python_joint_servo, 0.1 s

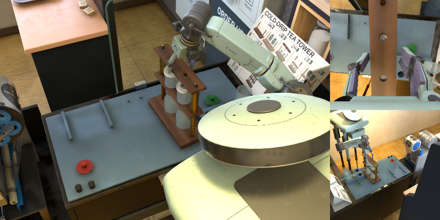R joints 81 110 -53 103 -70 103 37, 648 -159 295, 31 0 -95, -6 -100 -2, 72. Torso joints 620. Base. Camera -127 383 1111, 57 -35 -74, -53 -85 0
arm.servo_j([1.411, 1.927, -0.929, 1.801, -1.214, 1.797, 0.647])
arm.gripper.move(0.072)
torso.move(0.620)
base.move(0.000, 0.000, 0.000)

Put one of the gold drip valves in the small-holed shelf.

arm.servo_j([1.409, 1.932, -0.926, 1.793, -1.212, 1.801, 0.644])
arm.gripper.move(0.073)
